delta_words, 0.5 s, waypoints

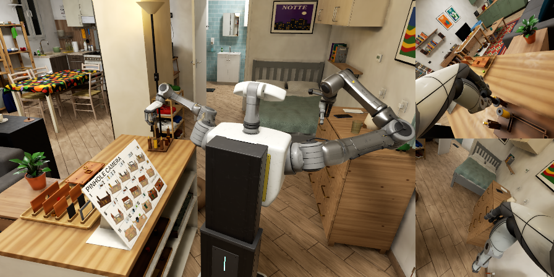R 606 481 1288, 0 100 0, 44 0 90, 104, tips 9 -10 133, 25 112 135, 7 113 135, -11 113 131. L -362 619 1556, -1 100 -8, 73 7 68, 3, tips 17 -39 134, 26 -59 135, 6 -58 135, -11 -47 60. Base. Camera 808, 0 42 91, 100 0 0

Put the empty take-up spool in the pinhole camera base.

R right 0 L right 29 down 13 away 113 cw 9 close 3t497485495i497508496m500506497r500500500 B500500500
